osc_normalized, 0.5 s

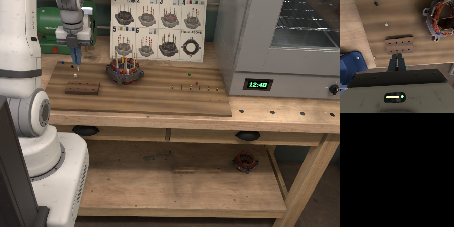R 500 -29 139, 0 0 -100, 2 -100 0, 4. Base. Camera -548 -306 767, 77 -6 -63, -1 -100 7

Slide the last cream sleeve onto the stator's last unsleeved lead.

[0.358, -0.490, 0.312, 0.000, 0.000, 0.000, 1.00, 0.000, 0.000, 0.000]
